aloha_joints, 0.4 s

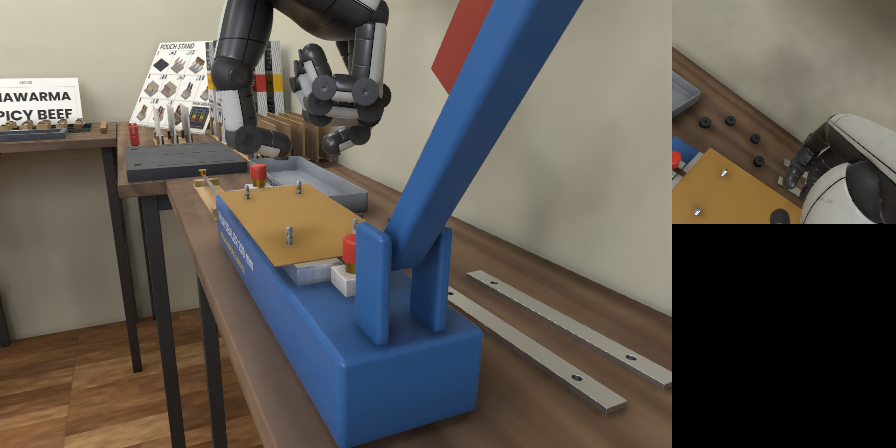R joints 19 -12 105 -2 60 -40, 555 -102 124, 1 -1 -100, 100 -1 1, 13, tips 24 42 155, 25 91 157, 9 62 105, -14 57 94, -30 55 85. Torso joints 203. Base. Camera 411 -507 205, 37 88 -31, 92 -39 0
[0.326, -0.205, 1.831, -0.041, 1.048, -0.690, 0.09, 0.024, 0.042, 0.155, 0.025, 0.091, 0.157, 0.009, 0.062, 0.105, -0.014, 0.057, 0.094, -0.030, 0.055, 0.085, 0.203, 0.000, 0.000, 0.000]

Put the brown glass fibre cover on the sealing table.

[0.315, -0.237, 1.855, -0.057, 1.071, -0.682, 0.09, 0.024, 0.042, 0.155, 0.025, 0.091, 0.157, 0.008, 0.062, 0.104, -0.014, 0.057, 0.094, -0.031, 0.056, 0.084, 0.203, 0.000, 0.000, 0.000]
